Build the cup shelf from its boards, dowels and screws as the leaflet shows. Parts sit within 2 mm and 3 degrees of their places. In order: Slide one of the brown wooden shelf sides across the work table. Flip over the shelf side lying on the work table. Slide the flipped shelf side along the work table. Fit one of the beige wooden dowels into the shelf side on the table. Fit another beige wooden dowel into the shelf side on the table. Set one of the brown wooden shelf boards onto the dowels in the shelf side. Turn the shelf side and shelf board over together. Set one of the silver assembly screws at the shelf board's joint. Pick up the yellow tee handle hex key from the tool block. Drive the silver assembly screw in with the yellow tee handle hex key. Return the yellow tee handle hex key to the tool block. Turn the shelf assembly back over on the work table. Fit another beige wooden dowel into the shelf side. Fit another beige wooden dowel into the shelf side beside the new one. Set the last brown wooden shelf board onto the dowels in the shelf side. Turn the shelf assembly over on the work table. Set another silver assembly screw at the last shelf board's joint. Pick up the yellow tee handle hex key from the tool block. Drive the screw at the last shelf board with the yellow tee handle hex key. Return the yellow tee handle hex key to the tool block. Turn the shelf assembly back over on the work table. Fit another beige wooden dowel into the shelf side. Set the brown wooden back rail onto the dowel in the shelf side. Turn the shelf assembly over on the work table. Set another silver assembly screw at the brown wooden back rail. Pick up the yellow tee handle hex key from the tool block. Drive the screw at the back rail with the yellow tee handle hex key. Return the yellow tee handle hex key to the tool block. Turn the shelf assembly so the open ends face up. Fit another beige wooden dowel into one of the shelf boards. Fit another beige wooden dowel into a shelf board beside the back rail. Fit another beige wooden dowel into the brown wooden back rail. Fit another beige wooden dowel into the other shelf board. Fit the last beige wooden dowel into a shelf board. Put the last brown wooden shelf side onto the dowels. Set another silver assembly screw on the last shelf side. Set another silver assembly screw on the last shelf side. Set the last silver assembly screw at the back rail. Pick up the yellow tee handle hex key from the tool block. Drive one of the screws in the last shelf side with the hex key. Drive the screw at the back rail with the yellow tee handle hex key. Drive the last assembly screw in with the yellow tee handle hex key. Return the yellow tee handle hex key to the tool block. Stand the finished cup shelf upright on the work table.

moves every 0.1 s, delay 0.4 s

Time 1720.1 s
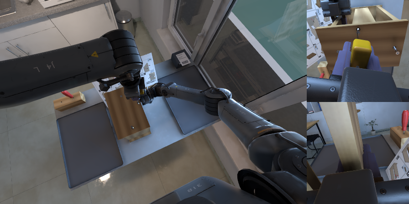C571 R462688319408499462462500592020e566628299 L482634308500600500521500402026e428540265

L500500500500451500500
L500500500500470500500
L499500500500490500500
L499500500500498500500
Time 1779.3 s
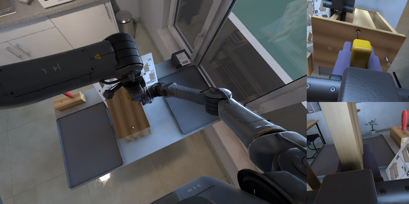C571 R462688319408500462462500592020e566628299 L482638309500600500550499413026e428543266

L500500500500490500500
hold
hold
hold
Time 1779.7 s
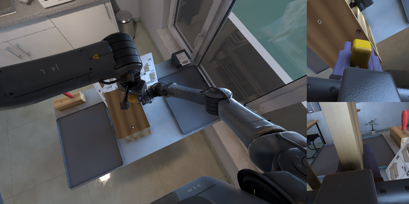C571 R462688319408499462462500592020e567628299 L482638308501600500597499475026e427545266

hold
hold
hold
hold
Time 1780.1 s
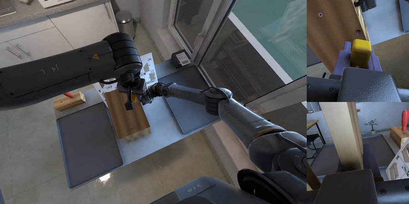C571 R462688319408499462462500592020e567628299 L482638308501600500599499484026e426546266

hold
hold
L501500500500499500500
hold
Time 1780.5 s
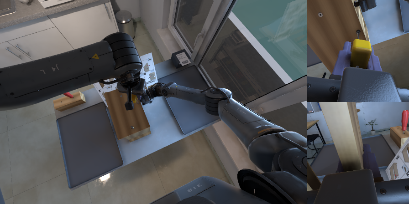C571 R462688319408499462462500592020e567628299 L482638308501600500599499484026e426546266

L501501500500499500500
L500503500
L500503500
L500503500
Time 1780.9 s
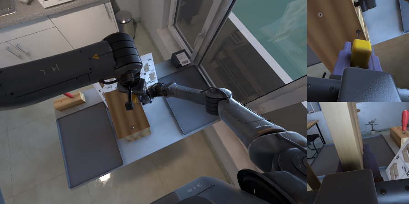C571 R462688319408499462462500592020e567628299 L482638308501600500599499484026e427546266

L500503500
L500503500
hold
hold
